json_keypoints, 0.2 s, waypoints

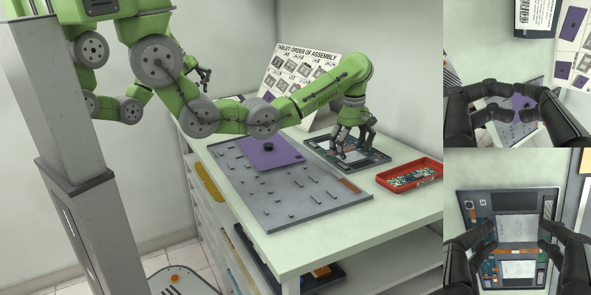R 561 -436 34, 0 0 -100, -90 43 0, 66, tips 19 -41 146, 18 41 147, -18 41 147, -18 -40 147. L 470 131 179, 35 -34 -87, 75 -45 48, 0, tips 0 0 147, 18 -11 108, -18 -11 108, -18 11 109. Base. Camera -306 -848 540, 58 68 -45, 72 -68 -12
{"right": {"points": [561.0, -435.9, 154.2, 599.9, -454.7, 34.2, 522.2, -417.6, 34.1], "thumb": [18.5, -41.3, 146.3], "index": [18.4, 40.8, 146.7], "middle": [-18.4, 41.0, 146.5], "ring": [-18.4, -40.4, 146.6]}, "left": {"points": [428.8, 172.2, 283.7, 477.9, 126.5, 183.7, 462.8, 135.5, 174.1], "thumb": [-0.1, -0.3, 147.1], "index": [18.4, -11.1, 108.5], "middle": [-18.4, -11.0, 108.2], "ring": [-18.4, 11.0, 108.6]}, "base": [0.0, 0.0, 0.000]}

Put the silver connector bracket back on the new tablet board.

{"right": {"points": [547.6, -432.0, 159.9, 586.5, -450.4, 39.9, 508.4, -413.9, 39.9], "thumb": [18.5, -41.2, 146.1], "index": [18.4, 40.5, 147.1], "middle": [-18.4, 41.3, 146.6], "ring": [-18.4, -40.5, 146.6]}, "left": {"points": [428.9, 172.1, 283.6, 477.9, 126.4, 183.6, 462.9, 135.5, 174.0], "thumb": [-0.2, -0.3, 147.1], "index": [18.4, -11.5, 108.4], "middle": [-18.4, -10.8, 107.9], "ring": [-18.4, 11.1, 108.8]}, "base": [0.1, 0.0, 0.000]}
